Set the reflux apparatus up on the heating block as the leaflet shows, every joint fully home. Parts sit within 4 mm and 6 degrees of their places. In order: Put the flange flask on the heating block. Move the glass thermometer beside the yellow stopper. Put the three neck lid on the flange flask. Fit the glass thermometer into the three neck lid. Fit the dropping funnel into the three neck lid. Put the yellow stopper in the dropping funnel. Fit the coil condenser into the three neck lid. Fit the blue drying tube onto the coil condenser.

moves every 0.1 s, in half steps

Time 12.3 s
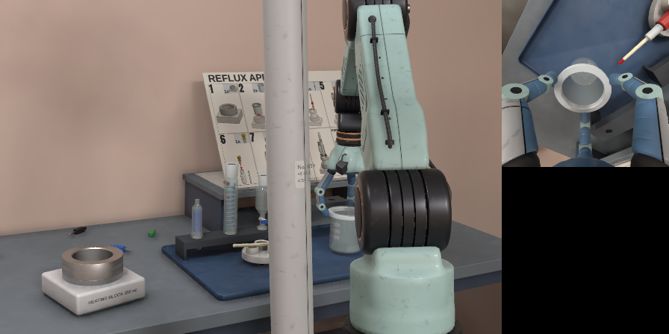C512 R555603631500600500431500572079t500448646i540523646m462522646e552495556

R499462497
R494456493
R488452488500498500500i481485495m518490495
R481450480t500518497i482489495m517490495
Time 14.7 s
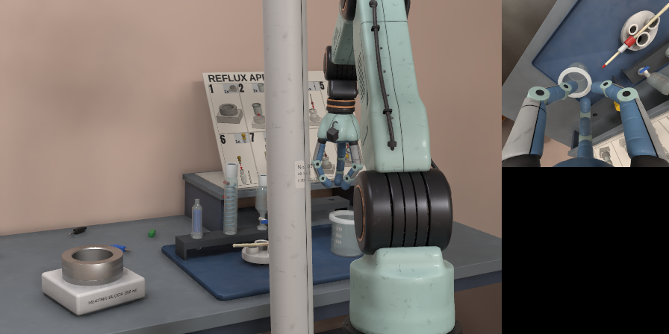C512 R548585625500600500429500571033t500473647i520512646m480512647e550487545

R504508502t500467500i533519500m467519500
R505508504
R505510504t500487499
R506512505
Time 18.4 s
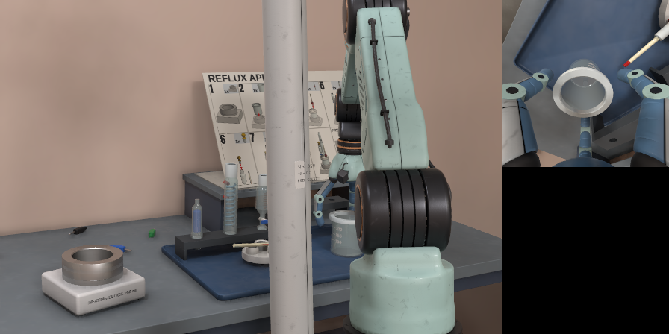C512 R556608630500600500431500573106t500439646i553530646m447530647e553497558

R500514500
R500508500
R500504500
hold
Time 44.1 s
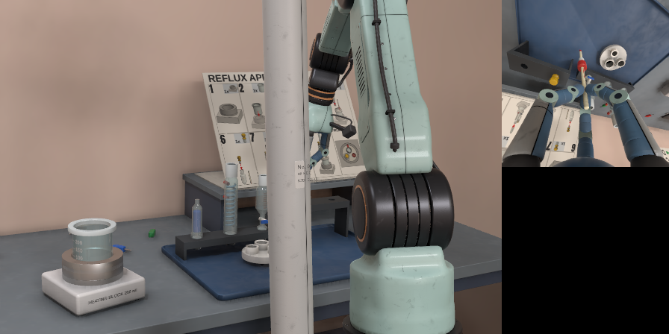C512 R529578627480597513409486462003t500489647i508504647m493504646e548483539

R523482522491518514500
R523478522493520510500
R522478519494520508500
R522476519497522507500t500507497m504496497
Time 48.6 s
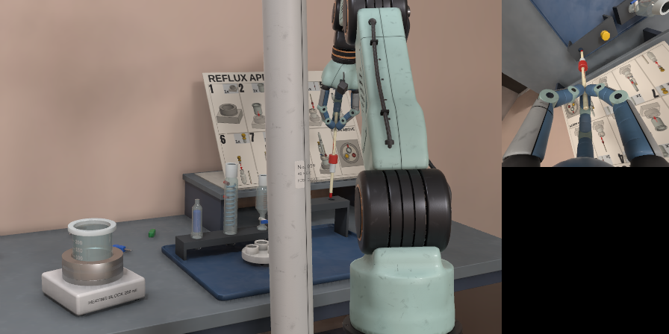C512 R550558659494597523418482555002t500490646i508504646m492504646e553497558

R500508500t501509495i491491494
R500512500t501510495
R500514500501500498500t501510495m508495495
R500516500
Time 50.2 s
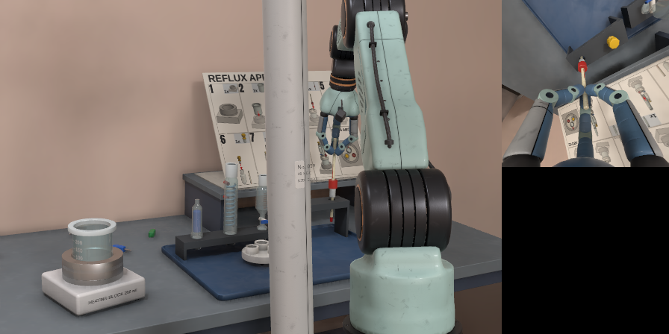C512 R550574659495597523418483555002t500490646i508504646m493504646e552498559

R500502500
hold
hold
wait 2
R500500500497500501500
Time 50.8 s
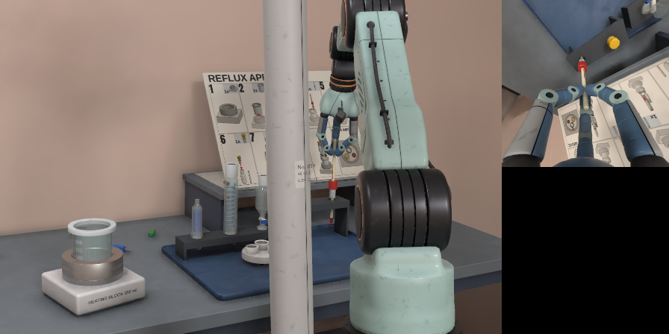C512 R550574659495597522418483555002t500490646i508504646m493504646e552498559

R500502500
R499504502497500501500
R500504500497500501500
R500504500497500501500
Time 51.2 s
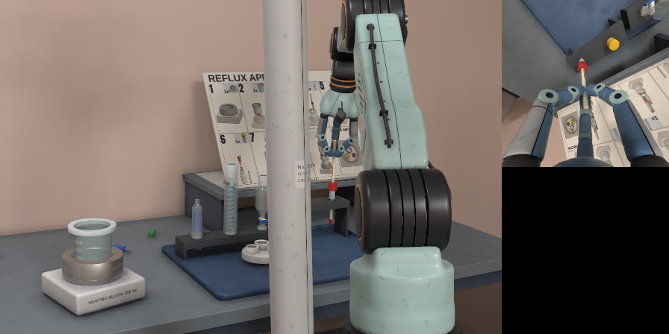C512 R550575659494598520418484555002t500490646i508504646m493504646e552500561

R500506500499500502500
R500506500
R500506500
R498508499
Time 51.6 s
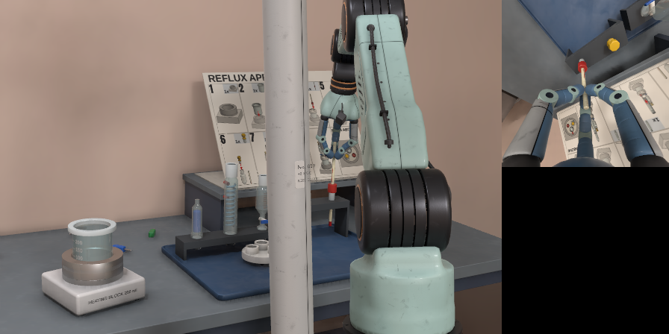C512 R550576659494598520418483555002t500490646i508504646m493504646e553500561

R498510499
R500508500
R500506500
R500506500
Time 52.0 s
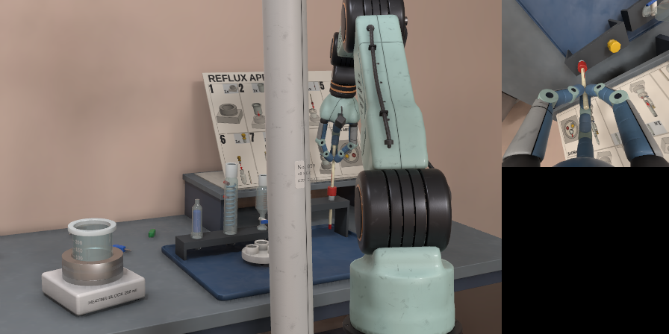C512 R550578659494598520418484555002t500490646i508504646m493504646e553500561

R500508500
R500508500
R500508500
R500506500
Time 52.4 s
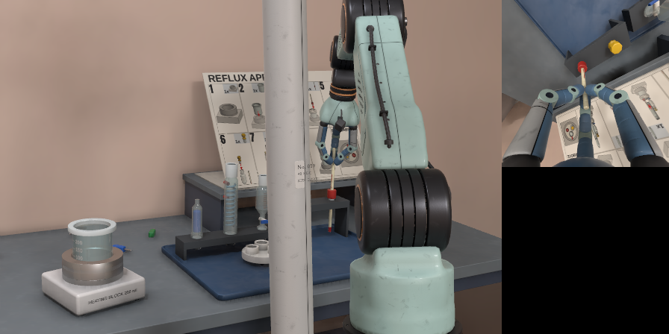C512 R550580659494598520418483555002t500490646i508504646m493504646e553501562

R500504500t501510495m506496496
R500504500
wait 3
Rt501505498i495495497m503498499
Rt500499500i499500500m501500500
Rt500498500i502501500m498501500
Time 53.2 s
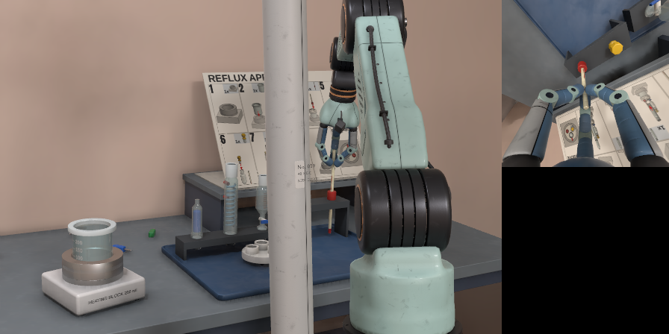C512 R550580659494598520418483555004t500489647i508504647m492504646e553501562

Rt500496500i504502500m497502500
Rt500491500i510506500m491505500
hold
Rm493504501
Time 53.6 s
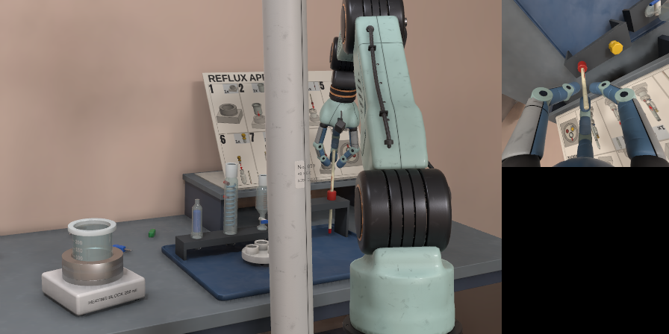C512 R550580659494598520418483555020t500480647i516509647m485508646e553501562

hold
hold
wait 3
R500496500t500489500i510506500m490506500
R500490500t500477500i520512500m480512500
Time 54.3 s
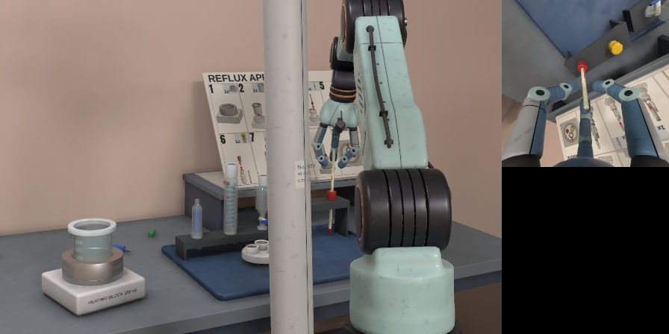C512 R550580659494598520418483555031t500476647i520512647m480511647e553501562

R501482498t500470500i528516500m471517500
R501474498t500472499i525515499m474515499
R499466497m483510499
R499462493498502499500
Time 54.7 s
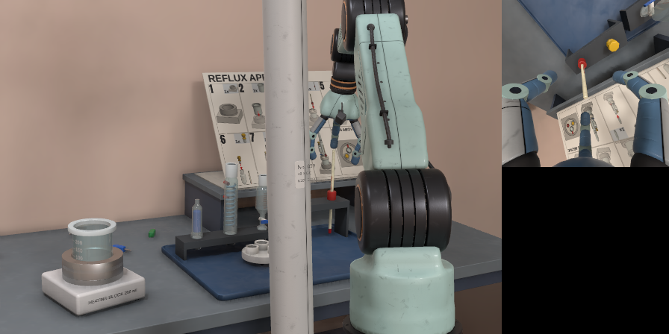C512 R550574659494598520418483555098t500442647i549529647m451528647e553499560

R495468482497506501500
R488476473497510501500
R485486460496514500500i501500500
R482494450494518499500
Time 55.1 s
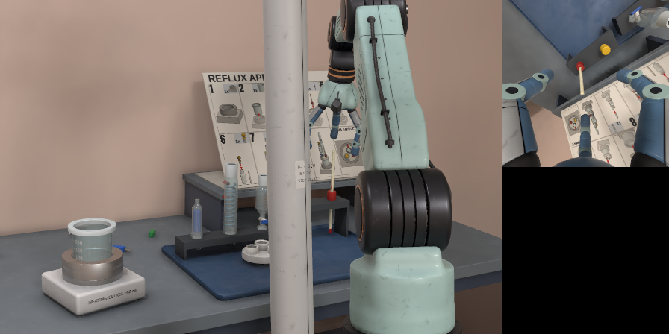C512 R548569653495598518423485562104t500440646i551530646m448530646e551495555

R478504439493522501500
R474510433491524500500
R473512435491524500500
R471516438491524500500
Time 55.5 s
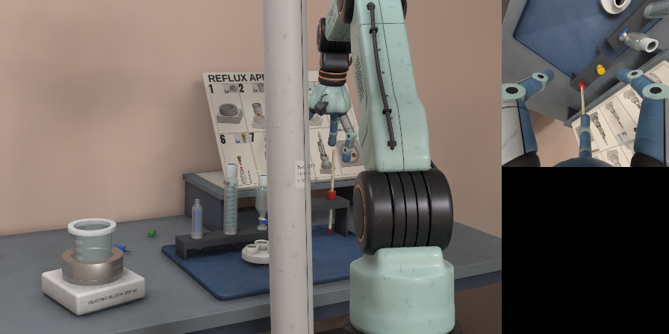C512 R542571639498599514435488575104t500440646i552530646m448530646e549488546

R466524445491522500500
R463532452493520501500
R460540462494518499500
R456546466494516499500
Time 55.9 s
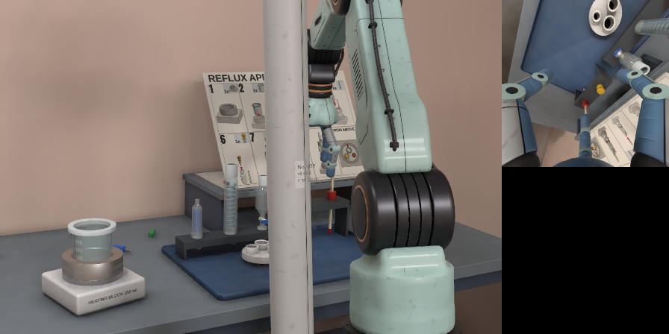C512 R536576629499600510446491584104t500440646i552530646m448530646e546485542

R452550471495516502500
R452550471495516502500
R454552472496516500500
R452554471496516500500
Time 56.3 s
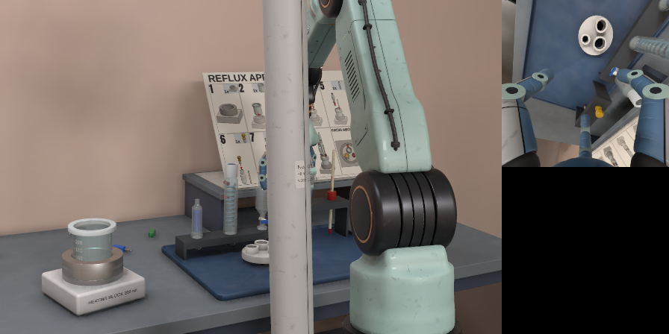C512 R524589622500600506459495591104t500440646i552530646m448530646e541486543

R453550474495516502500
R453548474495514502500
R459550474496512500500
R466548478496512500500
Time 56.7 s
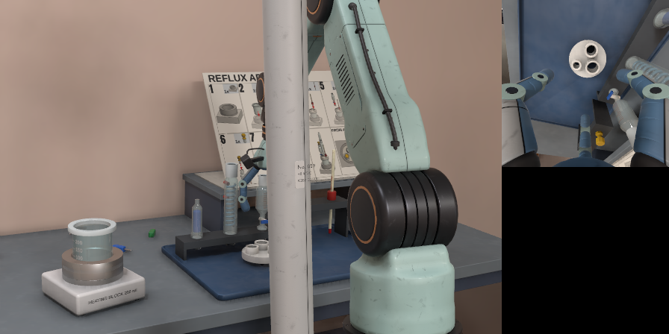C512 R514600616501600502469498595104t500440646i552530646m448530646e536489546

R474544486497510501500
R481542489497506501500
R490538493
R495534497500502500500
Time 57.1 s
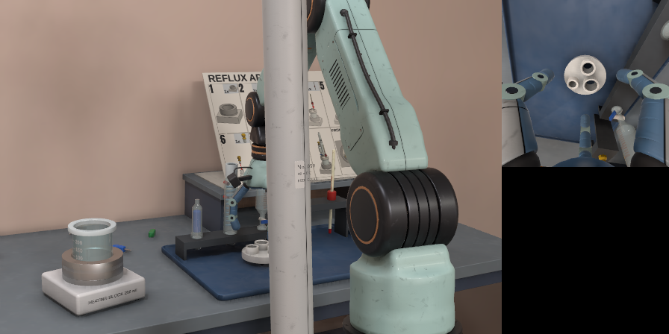C512 R510609613500600500474500596104t500440646i552530646m448530646e533493549

R498528499
R500522500
R500514500
R500510500
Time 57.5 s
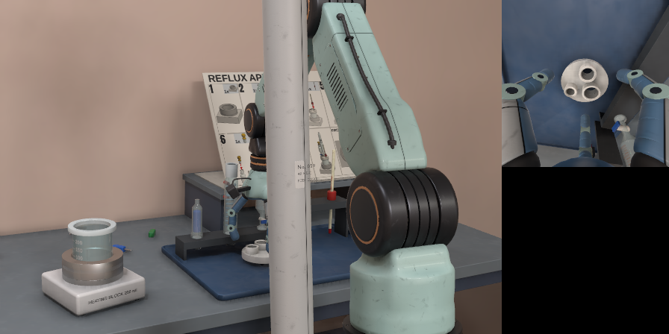C512 R509614613501600500474500597104t500440646i552530646m448530646e532495551

hold
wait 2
Rt500503500i496498500m503498500
R500502500t500507501i492495501m508495501
R500506500t500502500i497498500m503499500
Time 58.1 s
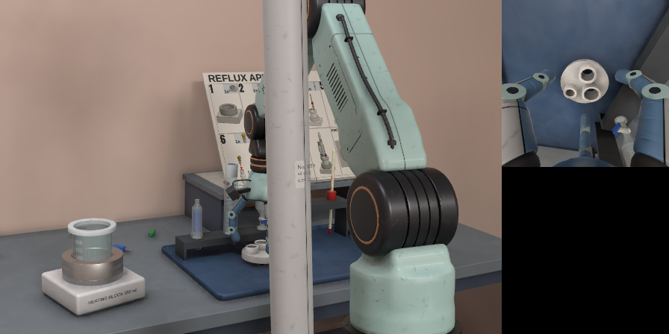C512 R509615613500600500474500597097t500443646i549528646m451528647e532495551

R500508500t500505500i494496500m506497500
R501508498t500498500i503502500m498501500
R501510498499500502500i503502500
R500510500
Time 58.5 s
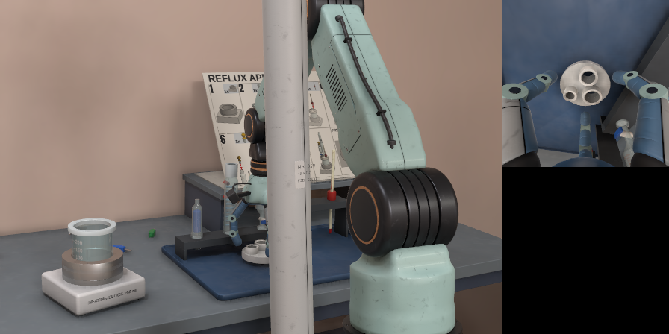C512 R510617613500600500474500597095t500444647i548528647m452527647e532496552

R500510500
R500510500
R499512497
R499512497
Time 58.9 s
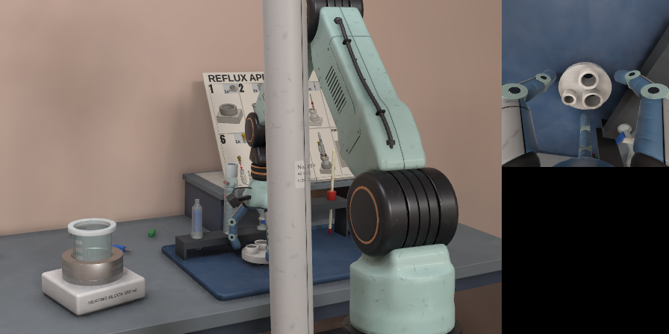C512 R510619613500600500474500597097t500443647i549528647m451528647e532497553

R500512500
R500510500
R500510500
R500508500
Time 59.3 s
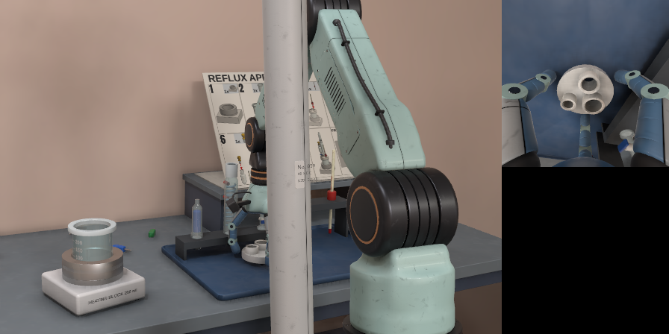C512 R509621613500600500474500597097t500443647i549528647m451528647e531498554

R501506498
hold
hold
hold
Rt500506500i496497500m504498500
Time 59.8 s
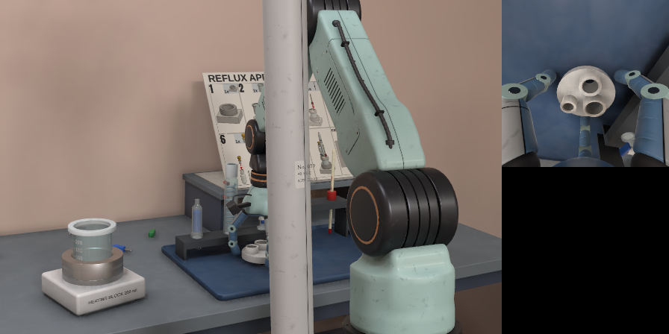C512 R510622612500600500474500597097t500443647i549528647m451528647e531498555

hold
Ri496498500
Rt500503500i495498500m504498500
Rt500504500i495498500m504498500
Rt500504500i496498500m504498500
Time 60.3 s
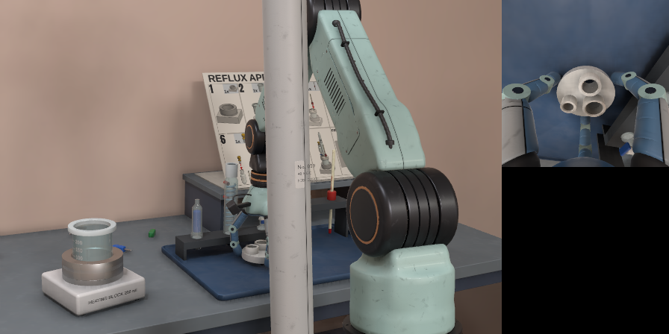C512 R510622612500600500474500597084t500450647i543525647m457525647e531498555

Rt500504500i501500500m500500499
Rt500505499i493496499m507496499
Rt500511498i484491497m515491497
Rt500516497i477487495m522487495
Rm521488496
Ri479488496
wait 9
R500498500
R500494500m521490496
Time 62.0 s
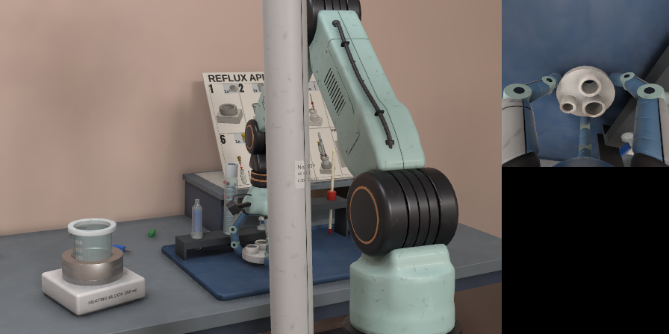C512 R510622612500600500474500597080t500452646i542524646m458524646e531498555

R500492500
R501490498
R501488498
R499488497
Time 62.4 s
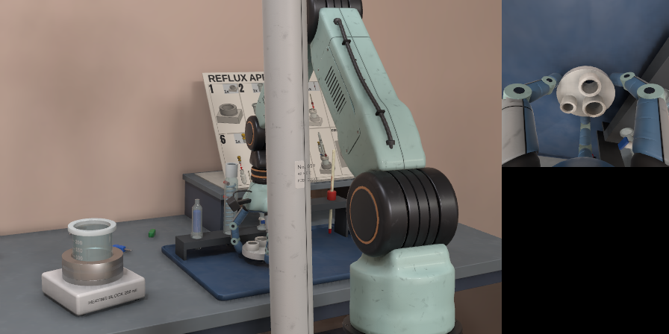C512 R510620612500600500474500597080t500453646i542524646m458524646e531497554

R498488499
R500490500
R502492501
R501494498
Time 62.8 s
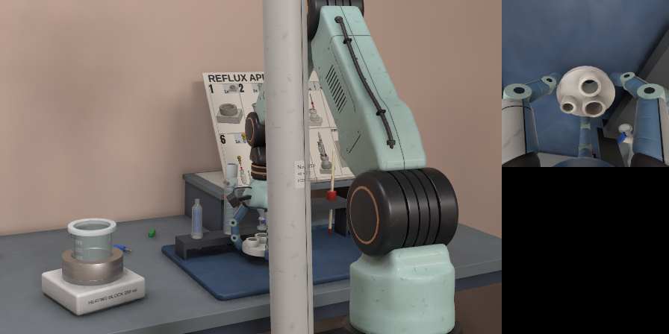C512 R510618612500600500474500597080t500453646i542524646m458524646e532496553

R500496500
hold
R500498500
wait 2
R499496497
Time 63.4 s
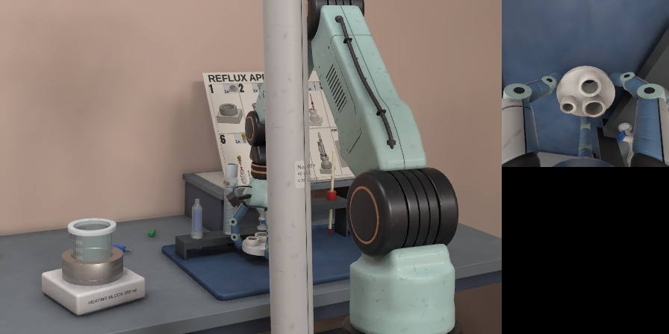C512 R510618612500600500474500597080t500453646i542524646m458524646e532496552

R497492496500498500500
R494484493500496500500
R490478489500494500500
R487472485500492500500
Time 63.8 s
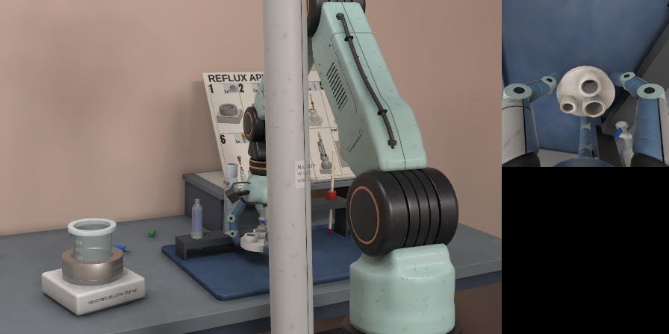C512 R508615610500600500472500596080t500453646i542524646m458524646e532494550

R484466482500490500500
R478460476500488500500
R473458472500486500500
R470458470500484500500
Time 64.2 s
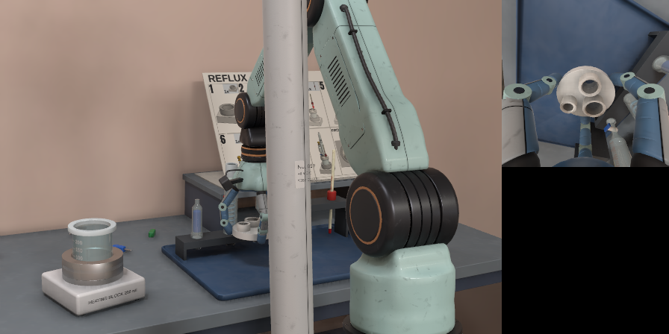C512 R504607605500600500463500593080t500453646i542524646m458524646e532489544

R465460471498484499500
R460464468498484499500
R456466466499484502500
R452468465499484502500
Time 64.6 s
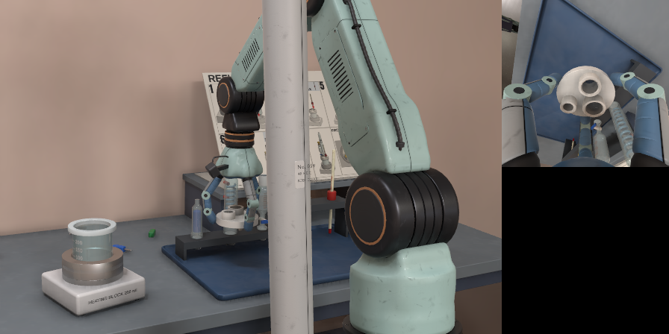C512 R495599599500600500452500588080t500453646i542524646m458524646e531486537

R452470465500484500500
R452472466500484500500
R452472465500484500500
R452474465500484500500
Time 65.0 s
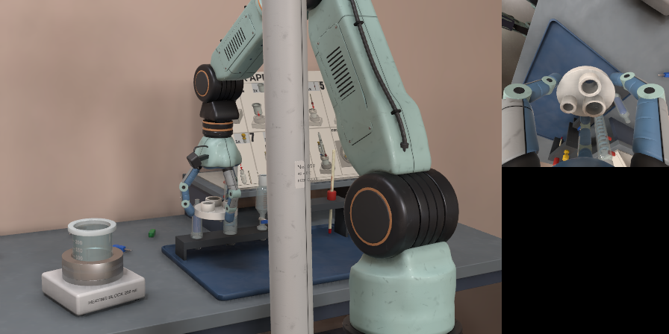C512 R485593591500600500442500581080t500453646i542524646m458524646e529484532

R450474466499484502500
R450474466497484501500
R450476466498484499500
R449478467500486500500
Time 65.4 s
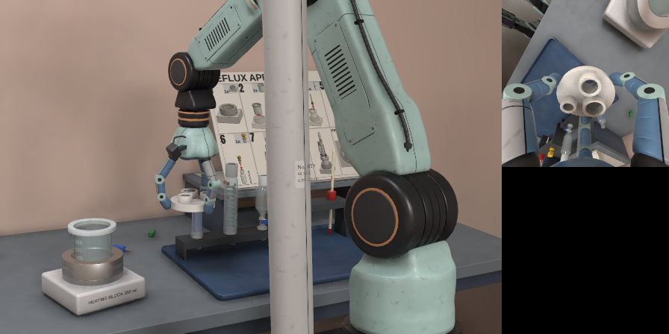C512 R474587583500600500432500573080t500453646i542524646m458524646e526483528

R449480467499486502500
R449484467499488502500
R446490468500488500500
R445494470500490500500i478489495m521490496
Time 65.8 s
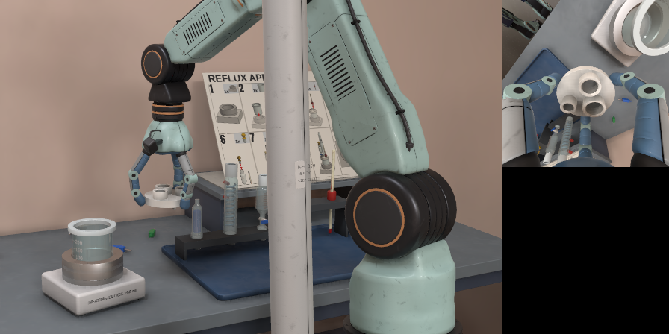C512 R462584576500600500425500567080t500453646i542524646m458524646e522483526

R444496469500490500500
R444498469500492500500
R445500468499492502500
R445502468499492502500
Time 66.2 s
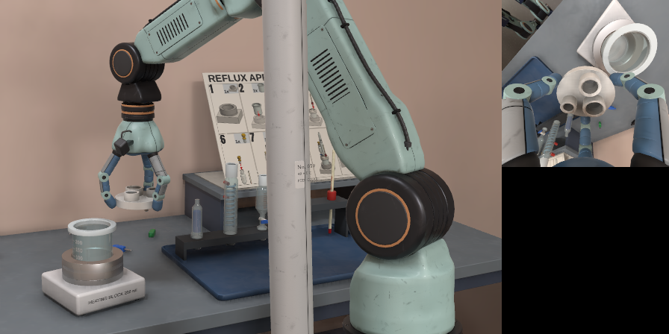C512 R450584569500600500421500561080t500453646i542524646m458524646e516486525

R447504471500494500500
R452504475500494500500
R457506478499494502500
R463508480
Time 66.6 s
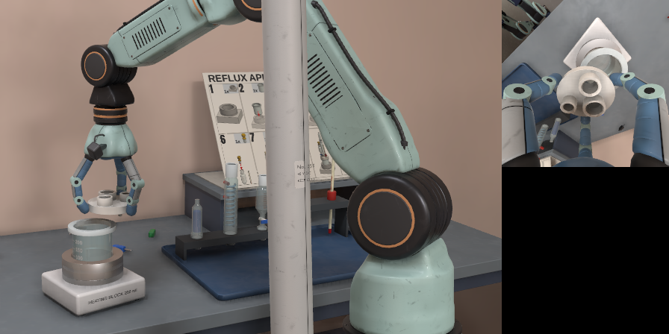C512 R439585563500600500418500558080t500453646i542524646m458524646e510490525

R467508485500498500500
R475508486500498500500
R483508490
R487506494
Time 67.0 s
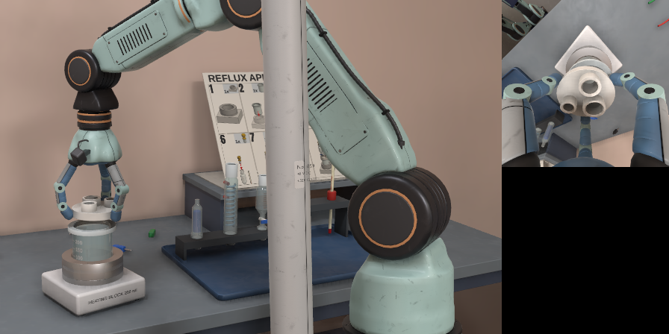C512 R433587561500600500418500557080t500453646i542524646m458524646e506492525

R491504496
R495504497
R496502498
hold
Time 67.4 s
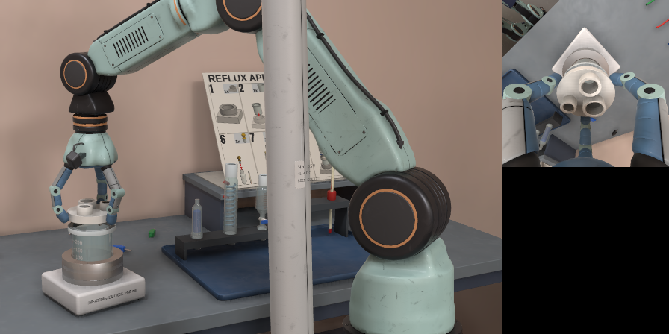C512 R432588560500600500418500557080t500453646i542524646m458524646e504493525

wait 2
R500500500
R500502500
R500504500
R502504501
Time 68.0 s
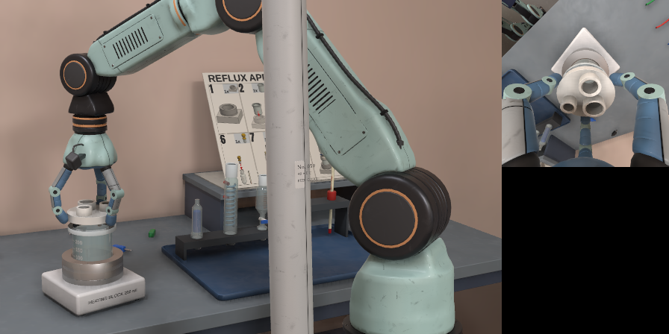C512 R432588560500600500418500557080t500453646i542524646m458524646e504493525

R501504503
R500504500
R500504500
R500504500
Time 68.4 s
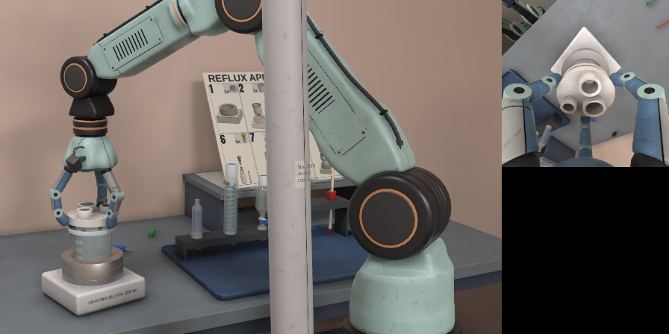C512 R432589560500600500418500557080t500453646i542524646m458524646e504493525

R500504500
R500506500
hold
R502504501
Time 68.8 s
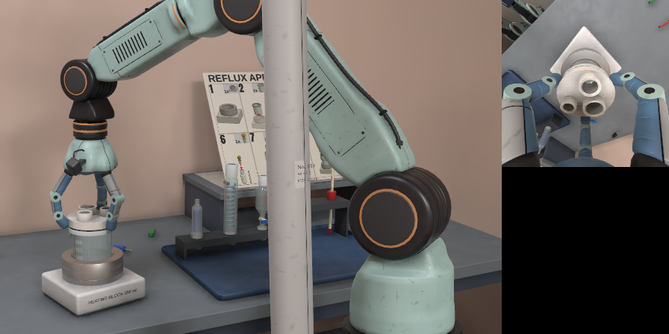C512 R432591560500600500418500557080t500453646i542524646m458524646e504494525

R500504500
R500504500
R500504500
R500504500
hold
hold
R500500500
hold
hold
hold
R500500500
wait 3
Rt500510498i484492497m515494498
Rt500503500i495498500m504498500
Rt500499500i501501500m499501500
Rt500497500i503502500m497501500
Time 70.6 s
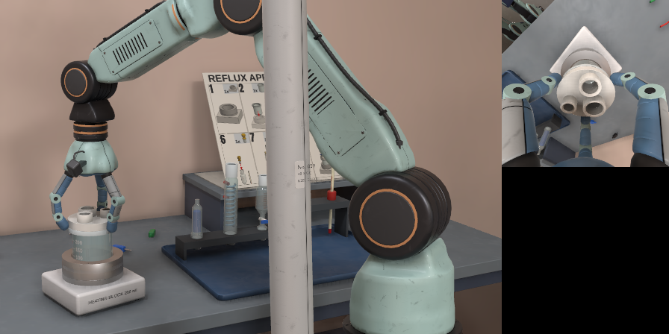C512 R432591560500600500418500557082t500452646i543525646m457525646e504494525

Rt500494500i504502500m496502500
Rt500488500i509505500m491505500
Rt500491500i507503500m493504500
Rt500496500i504502500
